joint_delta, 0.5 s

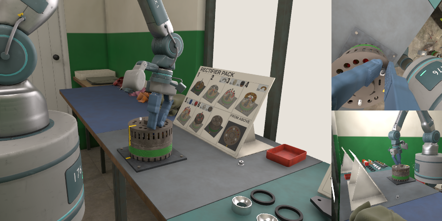R joints -26 30 125 -6 40 -99, 372 149 131, -20 -17 -96, -73 -63 26, 11. Torso joints 255. Camera 328 -631 399, 10 96 -27, 99 -11 0

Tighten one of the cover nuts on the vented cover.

R529497506573497623497
